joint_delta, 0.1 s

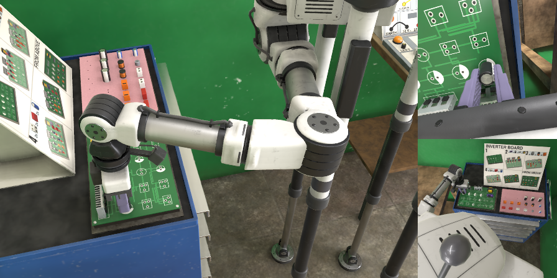R joints -104 93 84 108 -94 -95 -24, 549 361 1003, 0 0 -100, -32 95 0, 21. Torso joints 690. Base. Camera 308 914 1732, 8 -71 -70, -100 -10 -2

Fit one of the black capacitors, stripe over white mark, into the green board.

R500498504500503502500479 B500500500
